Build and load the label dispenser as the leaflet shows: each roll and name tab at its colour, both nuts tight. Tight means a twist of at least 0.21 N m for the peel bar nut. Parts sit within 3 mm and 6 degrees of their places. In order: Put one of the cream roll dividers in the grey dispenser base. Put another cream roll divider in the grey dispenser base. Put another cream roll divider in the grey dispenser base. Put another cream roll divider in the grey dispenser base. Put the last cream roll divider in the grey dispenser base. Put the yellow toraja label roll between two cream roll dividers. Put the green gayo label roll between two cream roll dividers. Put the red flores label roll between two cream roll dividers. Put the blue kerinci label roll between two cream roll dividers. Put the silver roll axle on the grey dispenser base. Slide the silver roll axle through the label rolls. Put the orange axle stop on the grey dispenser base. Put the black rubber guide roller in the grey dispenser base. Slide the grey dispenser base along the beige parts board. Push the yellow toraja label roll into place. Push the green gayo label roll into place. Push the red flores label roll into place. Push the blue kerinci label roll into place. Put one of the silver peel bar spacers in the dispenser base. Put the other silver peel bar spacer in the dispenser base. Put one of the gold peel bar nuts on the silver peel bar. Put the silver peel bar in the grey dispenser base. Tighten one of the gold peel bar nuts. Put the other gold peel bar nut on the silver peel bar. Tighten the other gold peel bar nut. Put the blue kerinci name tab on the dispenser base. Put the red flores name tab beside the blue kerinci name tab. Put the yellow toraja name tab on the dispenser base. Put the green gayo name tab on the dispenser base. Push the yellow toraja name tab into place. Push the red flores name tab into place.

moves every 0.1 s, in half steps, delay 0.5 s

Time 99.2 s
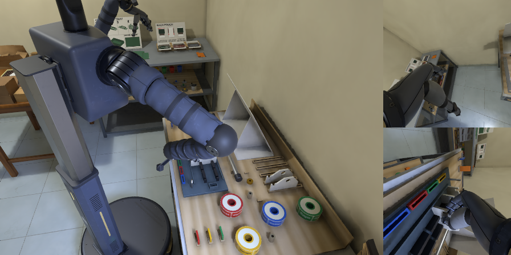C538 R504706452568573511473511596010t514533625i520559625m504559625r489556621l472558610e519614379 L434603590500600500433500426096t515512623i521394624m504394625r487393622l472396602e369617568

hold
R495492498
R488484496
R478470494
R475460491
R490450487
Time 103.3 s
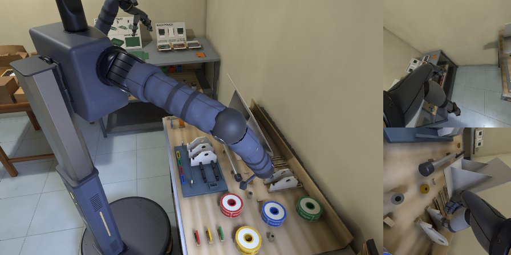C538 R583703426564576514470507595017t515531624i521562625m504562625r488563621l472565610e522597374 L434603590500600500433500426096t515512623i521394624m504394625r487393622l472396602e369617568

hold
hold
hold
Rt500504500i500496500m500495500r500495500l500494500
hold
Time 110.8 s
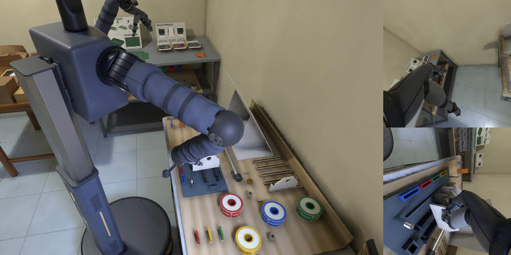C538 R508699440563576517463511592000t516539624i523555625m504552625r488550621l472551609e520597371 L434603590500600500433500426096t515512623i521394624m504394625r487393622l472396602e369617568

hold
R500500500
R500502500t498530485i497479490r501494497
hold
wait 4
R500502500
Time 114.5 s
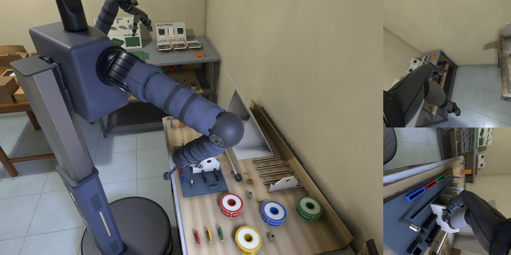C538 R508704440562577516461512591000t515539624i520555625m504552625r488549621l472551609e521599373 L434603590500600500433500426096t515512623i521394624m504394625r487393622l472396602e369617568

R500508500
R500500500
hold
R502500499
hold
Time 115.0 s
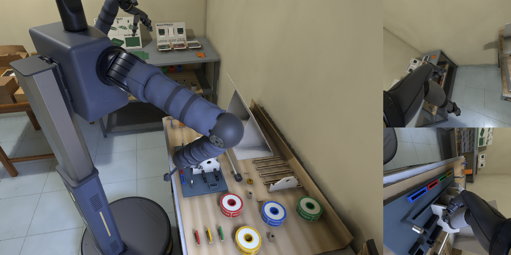C538 R508705440562577516461512591000t515539624i520555625m504552625r489549621l472551609e521601374 L434603590500600500433500426096t515512623i521394624m504394625r487393622l472396602e369617568

hold
hold
Rr500497498
hold
hold
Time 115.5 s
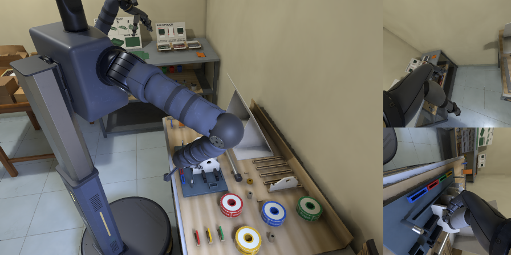C538 R508705440561577516461512591000t514539624i519554625m504552625r489549621l472551609e521601374 L434603590500600500433500426096t515512623i521394624m504394625r487393622l472396602e369617568

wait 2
Rt499520492i500486494m500495498r500498499
Rt500505499i500497499m500499500r500499500
Rt500499500i500501500m500501500r500501500l500501500
Rt500498500i500502500m500502500r500503500l500503500
Rt499497500i500503500m500504500r500504500l500504500
Rt499495500i500505500m500508500r500507500l500506500
Rt500494500i501506500m500508500r500508500l500508500
Rt501497500i501504500r500509501
Rl500507500
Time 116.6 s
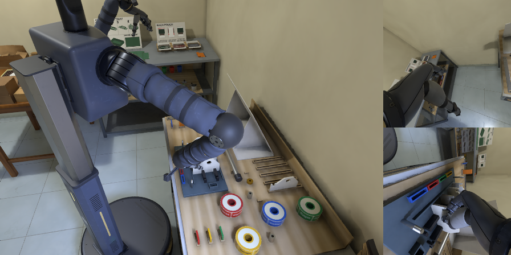C538 R508705439562577516461512591002t515537624i519556625m504553625r488550621l472551609e521601374 L434603590500600500433500426096t515512623i521394624m504394625r487393622l472396602e369617568

Ri501500500l500505500
hold
hold
hold
hold
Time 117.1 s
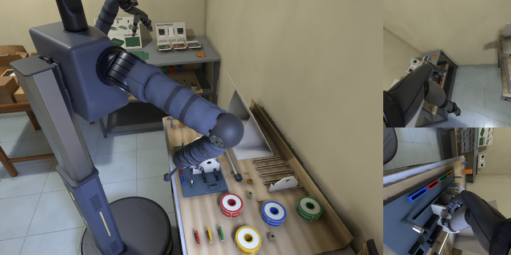C538 R508705439562577516461512591016t514531624i520563625m504562625r488559621l473560609e521601374 L434603590500600500433500426096t515512623i521394624m504394625r487393622l472396602e369617568

R493492499
R486484497
R478472494
R477460490
R488448486
R506446482
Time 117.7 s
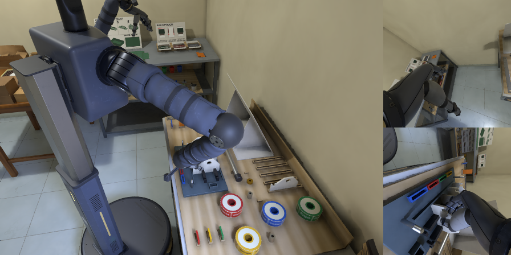C538 R508705439562577516461512591016t515531624i521563625m504562625r488563622l473565609e521601374 L434603590500600500433500426096t515512623i521394624m504394625r487393622l472396602e369617568

R537458479502502499500
R562474472502504499500
R580486474503506501500
R589492474504506500500
R591496474504504498500
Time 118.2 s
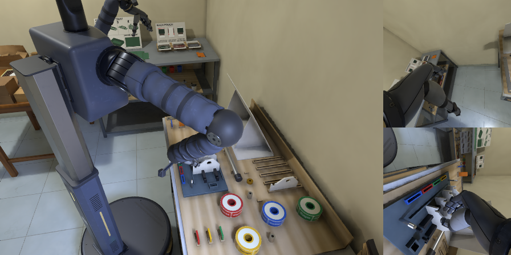C538 R504695437562577516461512591016t515531624i521563625m504562625r488563622l473565609e519595369 L434603590500600500433500426096t515512623i521394624m504394625r487393622l472396602e369617568

R587500471502504499500
R585500470502506499500
R584500468502506499500
R582502469502506499500
R582504473
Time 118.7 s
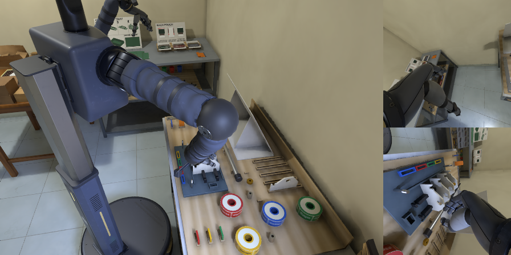C538 R522690430562577516465509593016t515531624i521563625m504562625r488563622l473565609e513582360 L434603590500600500433500426096t515512623i521394624m504394625r487393622l472396602e369617568

R582510477502502499500
R582514479
R583516481
R582516479
R580516480
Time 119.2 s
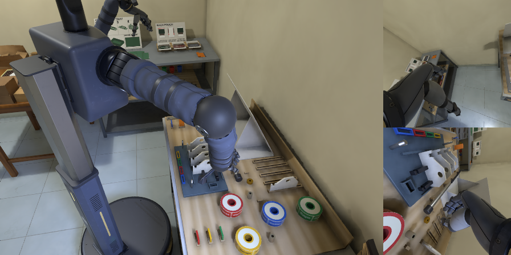C538 R545690422563576514469508595016t515531624i521563625m504562625r488563622l473565609e512579359 L434603590500600500433500426096t515512623i521394624m504394625r487393622l472396602e369617568

R577516482
R561514486
R543510489
R521504494
hold
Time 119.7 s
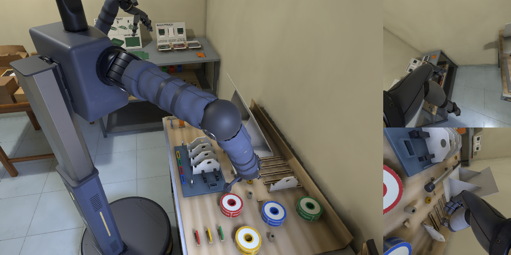C538 R568694417564576514470508595016t515531624i521563625m504562625r488563622l473565609e516584363 L434603590500600500433500426096t515512623i521394624m504394625r487393622l472396602e369617568

hold
hold
hold
hold
R505506502
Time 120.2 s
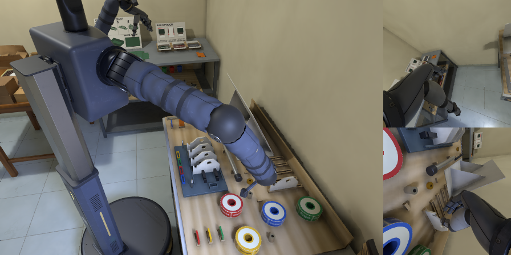C538 R580697414564576514470507595016t515531624i521563625m504562625r488563622l473565609e519591368 L434603590500600500433500426096t515512623i521394624m504394625r487393622l472396602e369617568

R512514502
R517522504
R521526504
R524530505e515528533
R522530506
R522528506
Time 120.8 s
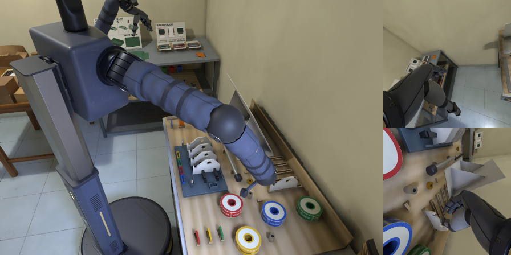C538 R580697414564576514470508595016t515531624i521563625m504562625r488563622l473565609e519591368 L434603590500600500433500426096t515512623i521394624m504394625r487393622l472396602e369617568

R516528502
R513520501
R510512503
R505506502
hold
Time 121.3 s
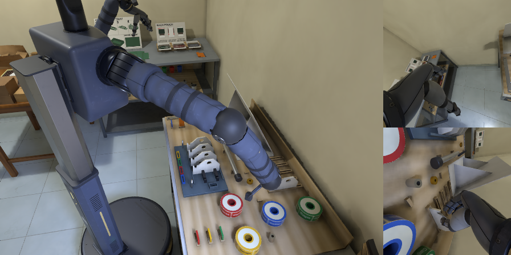C538 R586704415564576514470507595016t515531624i521563625m504562625r488563622l473565609e523598375 L434603590500600500433500426096t515512623i521394624m504394625r487393622l472396602e369617568

hold
hold
Rt500505500i500495500m500495500r500494500l500495500
hold
Rt500505500i500495500m500495500r500494500l500494500
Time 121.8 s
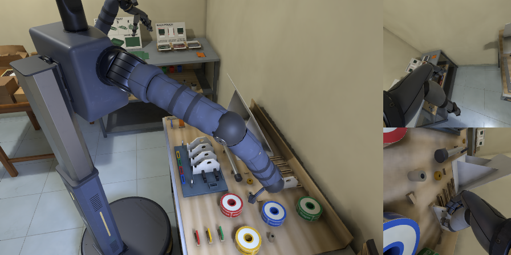C538 R589709416564576514470508595016t515531624i521563625m504562625r488563622l473565609e524604380 L434603590500600500433500426096t515512623i521394624m504394625r487393622l472396602e369617568

R500500500t500504500i500495500m500495500r500494500l500494500
Rt500504500i500495500m500495500r500494500l500494500
Rt500501500i500497500m500495500l500494500
Rt501506498i500496498m501499499r500496499l500495500
Rt502520492i499489495m501497497
Rt504532485i499484493m501494496
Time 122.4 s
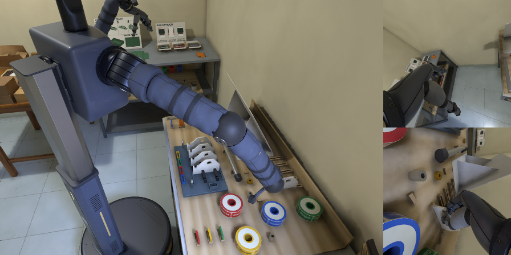C538 R589709416564576514470508595006t515536624i521558626m504557625r488556622l473560609e524604380 L434603590500600500433500426096t515512623i521394624m504394625r487393622l472396602e369617568

Rt504533483i498482492m500492496r501495498
Ri498481491
R500496500i500480491r501494497
R502488499m501492496
R497478499t502531484
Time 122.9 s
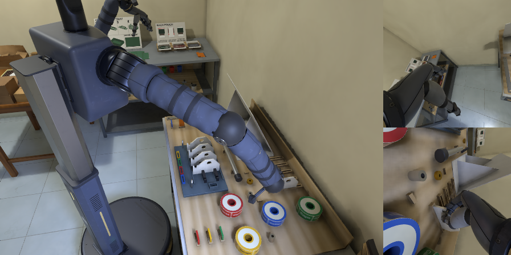C538 R589709416564576514470508595001t515538624i521555625m504554625r487551622l472552610e524604380 L434603590500600500433500426096t515512623i521394624m504394625r487393622l472396602e369617568

R491468499
R480458498
R464450491
R447454492t501530484i502478490r500499499
R432470498
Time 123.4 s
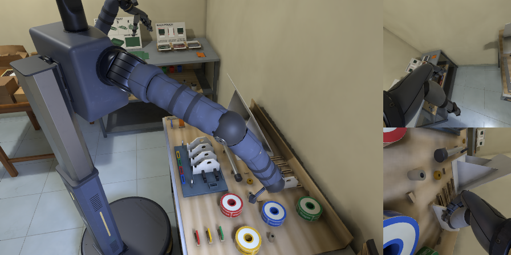C538 R589708415564576514469508595000t516540624i518555625m503553624r488550621l473551610e524603380 L434603590500600500433500426096t515512623i521394624m504394625r487393622l472396602e369617568

R420482505
R412486506t499530485i498480491r501497499
R408490507
R408492507
R408494507t499529485i503476489
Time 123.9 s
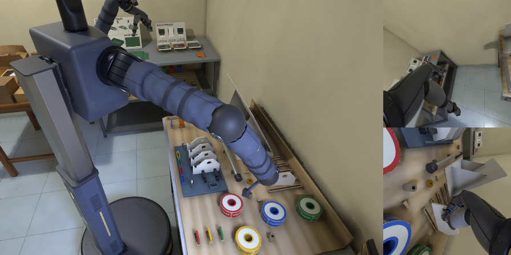C538 R580697414564576514470508595000t517540623i521556626m504553624r488549621l473551610e520592370 L434603590500600500433500426096t515512623i521394624m504394625r487393622l472396602e369617568

R409498505
R409500509
R412500517t498529485i499478490
R414502522
R415506524
